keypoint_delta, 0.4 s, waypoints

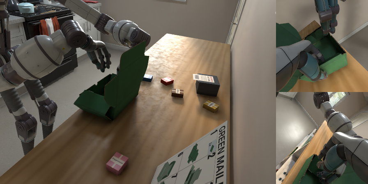R -142 418 913, 36 93 8, 31 -20 93, 8, tips 22 36 154, 29 64 155, 6 64 154. L -37 513 910, 0 100 -1, 42 1 91, 41, tips 21 -28 155, 32 -88 157, 5 -91 157. Base. Camera 1416, 4 52 85, 100 -7 0

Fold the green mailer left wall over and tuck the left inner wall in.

R513503509501498505497501492t499512500i500500500m500500500 L500500500494500488506501513t501494498i500502499m500501499 B501500500
